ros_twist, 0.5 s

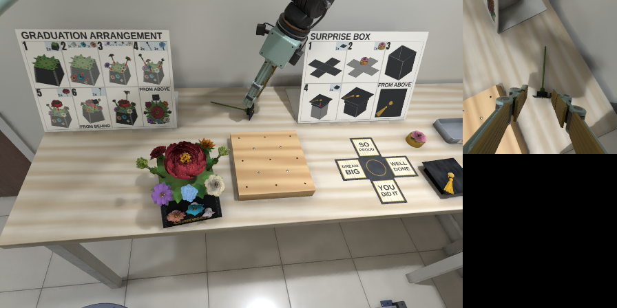R 939 82 97, -18 24 -95, 97 21 -13, 57. Base. Camera 340 -270 671, 50 35 -80, 63 -77 6

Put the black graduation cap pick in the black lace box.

twist: {linear: {x: 0.026, y: -0.089, z: -0.026}, angular: {x: 0.65, y: 0.16, z: -0.07}}
gripper: {position: 0.071}
cmd_vel: {linear: {x: 0.000, y: 0.000}, angular: {z: 0.000}}
